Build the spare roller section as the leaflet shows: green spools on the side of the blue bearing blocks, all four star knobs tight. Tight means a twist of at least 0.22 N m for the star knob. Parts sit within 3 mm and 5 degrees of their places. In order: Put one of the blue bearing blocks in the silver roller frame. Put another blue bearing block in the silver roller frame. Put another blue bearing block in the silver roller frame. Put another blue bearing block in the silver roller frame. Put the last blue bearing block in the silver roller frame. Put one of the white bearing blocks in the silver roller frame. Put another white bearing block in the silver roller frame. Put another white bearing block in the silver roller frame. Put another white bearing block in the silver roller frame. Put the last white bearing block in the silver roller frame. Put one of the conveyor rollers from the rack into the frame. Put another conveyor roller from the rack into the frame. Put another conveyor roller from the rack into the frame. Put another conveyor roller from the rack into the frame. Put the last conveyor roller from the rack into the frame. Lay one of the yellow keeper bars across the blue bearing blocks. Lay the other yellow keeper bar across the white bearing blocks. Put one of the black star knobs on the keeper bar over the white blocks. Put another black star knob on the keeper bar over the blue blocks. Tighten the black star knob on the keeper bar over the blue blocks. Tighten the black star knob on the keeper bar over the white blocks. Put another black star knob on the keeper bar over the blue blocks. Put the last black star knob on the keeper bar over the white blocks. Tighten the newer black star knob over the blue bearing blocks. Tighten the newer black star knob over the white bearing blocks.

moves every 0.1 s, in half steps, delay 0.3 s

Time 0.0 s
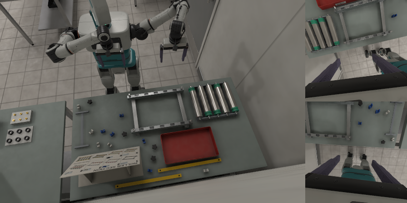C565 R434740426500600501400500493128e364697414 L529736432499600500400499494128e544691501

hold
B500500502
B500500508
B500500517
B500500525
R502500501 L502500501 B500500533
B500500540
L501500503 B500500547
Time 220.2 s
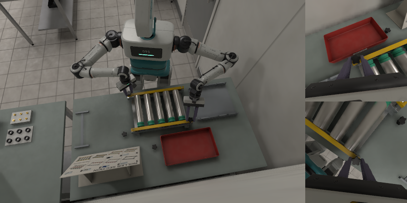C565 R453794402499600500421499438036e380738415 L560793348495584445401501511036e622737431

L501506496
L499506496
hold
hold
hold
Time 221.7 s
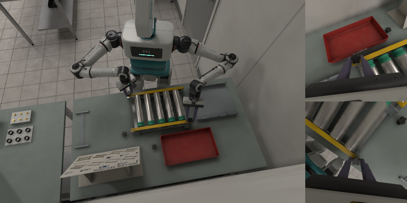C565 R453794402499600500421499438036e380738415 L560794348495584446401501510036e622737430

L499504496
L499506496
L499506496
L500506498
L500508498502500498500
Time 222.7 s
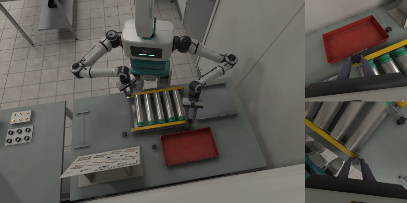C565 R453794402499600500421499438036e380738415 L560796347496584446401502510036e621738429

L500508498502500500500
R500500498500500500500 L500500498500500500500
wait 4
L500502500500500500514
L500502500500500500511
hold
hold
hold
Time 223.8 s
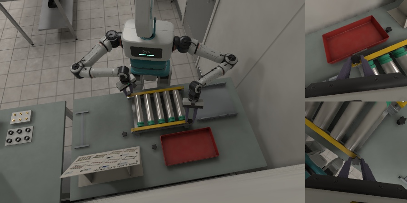C565 R453794402499600500421499438036e380738415 L559796347496584446401502511036e621738429

L500500500
L500498500500498500500
L504490499504488499500
L508482501508474501500
L510488503516450502504
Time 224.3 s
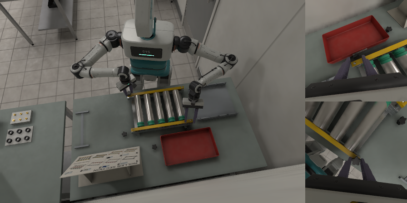C565 R453794402499600500421499438036e380738415 L560796347496584446401502510047e621738429

L511498505523428503500
L509502507523416507500
L509502511524414511500
L507502511522414515505e459502451
L503502508518414518500e467502464
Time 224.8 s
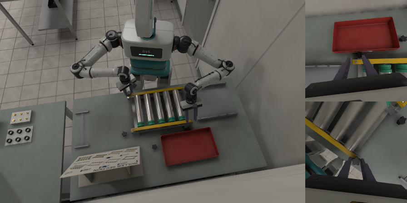C565 R453794402499600500421499438036e380738415 L562793348516592464409500459047e612741414

L499502508515414520500e477504477
L497502508511414523500
L499502504505416526500
L498502502503420524500
L498502502501434520503
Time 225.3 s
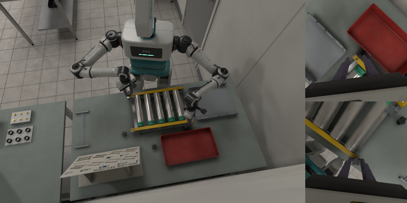C565 R453794402499600500421499438036e380738415 L562793350515599495468500405052e605742405

L498502500498454514460
L498500498499476506460
L498500498500492502460
hold
hold
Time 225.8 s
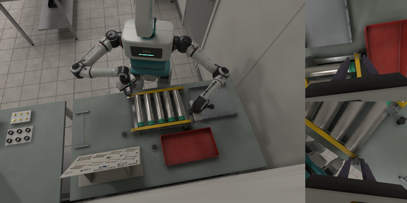C565 R453794402499600500421499438036e380738415 L562794350500600500520500402052e607744408

hold
L500500500500502500460
L500500500500500500479
hold
hold
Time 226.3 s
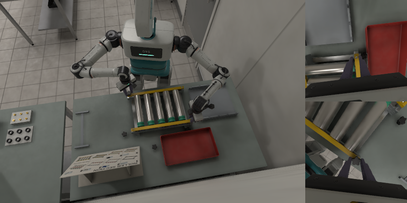C565 R453794402499600500421499438036e380738415 L562794350500600500520500402000e607744408

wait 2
L499488496500510500540
L499478490500524500540
L498480486500548500540
L498492484500572500540e493486489
L498498482500582500531
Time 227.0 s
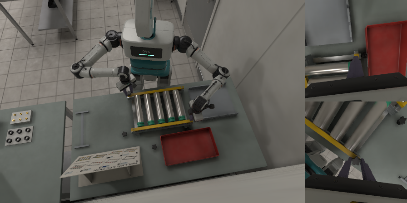C565 R453794402499600500421499438036e380738415 L562792350500600500515500401000e606743407

L496500482500586500500
L496506482500588500500
L495512480498588500500
L497524478498586500500
L495536480500586500500
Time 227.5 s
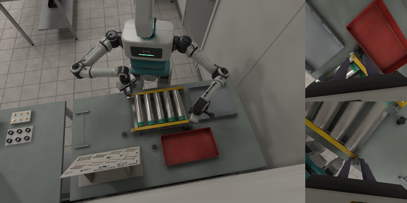C565 R453794402499600500421499438036e380738415 L561790346500600500447500415052e604742404

L496540484500580500500
L496540488500570500500
L499542492500544498500
L499542494500518500500e501510504
L499526496e500502500
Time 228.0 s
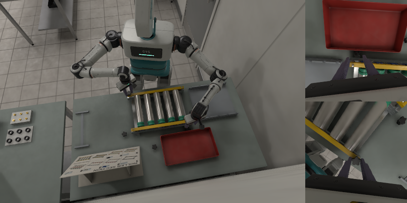C565 R453794402499600500421499438036e380738415 L560797341499600500404499471052e601744402

hold
hold
hold
L498522500498502498500
L498542500
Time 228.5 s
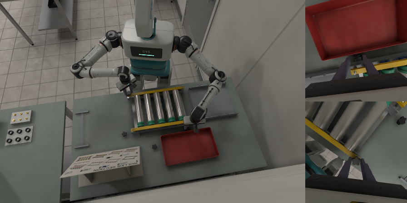C565 R453794402499600500421499438036e380738415 L560805340499600501400499491052e601745402

L498546500500502500500
L498542500
L496540499
L498536498
L500520498
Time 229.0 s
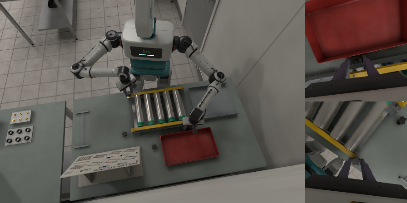C565 R453794402499600500421499438036e380738415 L560813340500600500400500492052e600749403

hold
L500500500
L500500500500500500460
L500500500500500500460
L500500498500500500460
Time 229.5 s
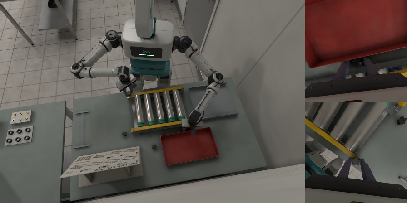C565 R453794402499600500421499438036e380738415 L559819340500600500400500492052e600751403

hold
L500500500500500500463
hold
hold
hold
hold
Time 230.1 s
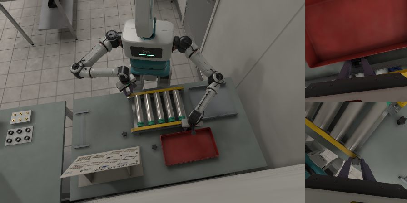C565 R453794402499600500421499438036e380738415 L559819340500600500400500492036e600751403

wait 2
L500482498
L502462500
L504442501
L504432503
L507420507500498500500
L518416516498492500500e522464511
L545432535490468497500
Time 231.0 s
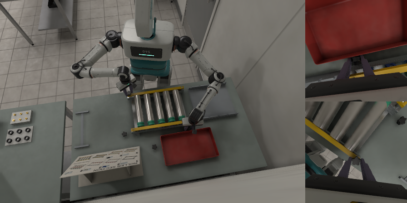C565 R453794402499600500421499438036e380738415 L560809340500600499400500492036e601747403

L569454554479442495500
L582472572477430493500
L583484580476426489500
L572500588480422482500
L560512593481418480500
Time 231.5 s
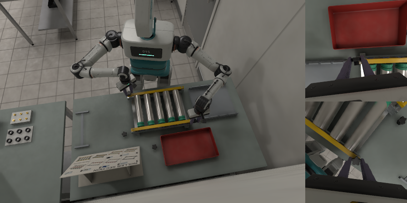C565 R453794402499600500421499438036e380738415 L571792350504599488407500463036e615739418

L555522598483416476500
L549528599486420474500
L537526580493436477500
L526520559498452482500
L519516550500460486500
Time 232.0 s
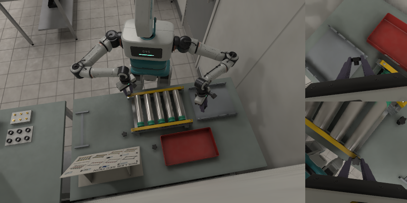C565 R453794402499600500421499438036e380738415 L589794375535592483458499409036e623737434

L516516546498462486500e496500488
L516522546500462486500e496488484
L518532546500460486500e491486479
L513542539500468488500e494496483
L505550524e494504489
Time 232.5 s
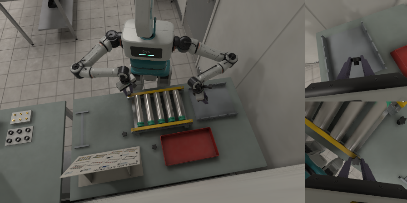C565 R453794402499600500421499438036e380738415 L595799390553585499500499400036e622737431

L503554510
L502552504
L500540502
L500518500
hold
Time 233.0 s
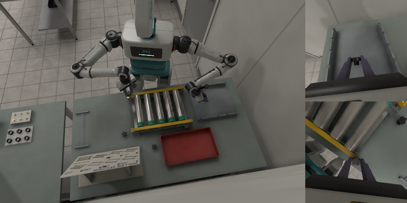C565 R453794402499600500421499438036e380738415 L598812397558581510518499402036e621738428

hold
hold
L500502498
L500504498
L500508500502500500500
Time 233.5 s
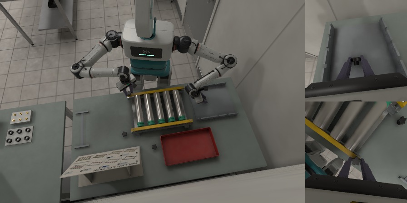C565 R453794402499600500421499438036e380738415 L598815397558581509518499402036e621739428

L500510500
L500508500
hold
R500500500 L500500500
hold
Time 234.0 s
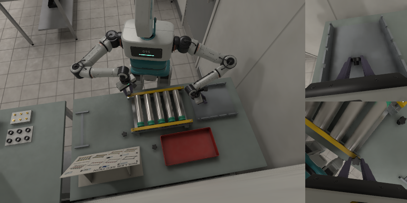C565 R453794402499600500421499438036e380738415 L598817397558581510518500402036e620740427

hold
hold
hold
hold
L500500500501500494500
L500500500502500486530
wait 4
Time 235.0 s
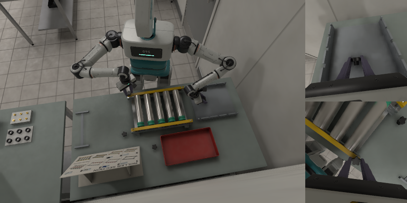C565 R453794402499600500421499438036e380738415 L598817397562578511518499402036e619741425

hold
L500496500
L498472500
L496446499e504474501
L487430490500498502500e501454490
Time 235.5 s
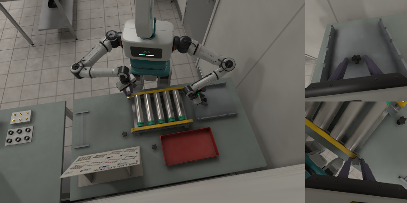C565 R453794402499600500421499438036e380738415 L598817397563577511518499402066e618741424

L477424479499496504500e493446479
Re502498500 L470426470499496506503e487442475
L450434454498494514500e477446465
L426442439497492521497e464438452
L410466425495490523500e446436438
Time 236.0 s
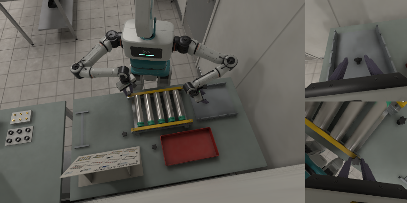C565 R453794402499600500421499438036e380738415 L594800394561579511519499402066e618730421

L402490416495490523493e443462437
L400502412493490525500e444486441
L398506414491490527500e445492449
L398504414491490527500
L400500412489490526500
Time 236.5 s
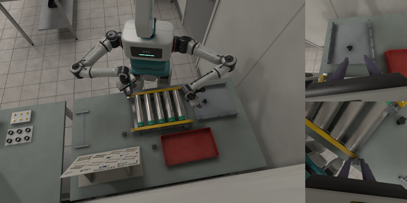C565 R453794402499600500421499438036e380738415 L572790375543589512527500404062e604718405

L400502412489490526503
L400504412489492526497
L402504410487492526500e439508466
L401504408487490526496e435510468
L399504406487490526506e429518469
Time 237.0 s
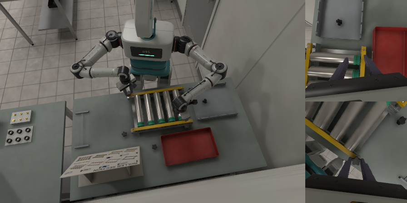C565 R453794402499600500421499438036e380738415 L547790353522597508536500407062e591718395

L399504406485490526490e426518471
L399502408485490524500
L400508410485490524500
L409540419487492522500
L427572433488492518500
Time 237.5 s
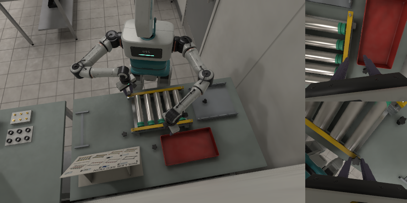C565 R453794402499600500421499438036e380738415 L517790326497600498546500411058e566722384

L456580455491494511500
L483568476
L499542490496500502500
L501518496496500501505
L502504500498500500500
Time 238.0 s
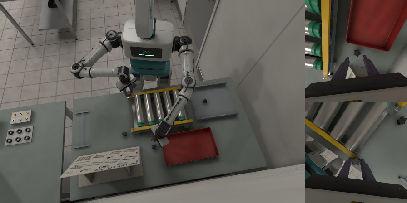C565 R453794402499600500421499438036e380738415 L498803309482598489552500414055e547734382

hold
hold
L500502500500500500497
hold
hold
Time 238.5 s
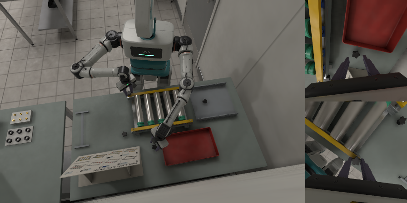C565 R453794402499600500421499438036e380738415 L498806308481597488552499414060e548735382

hold
L500520500
L500540500
L500550500
L500544498
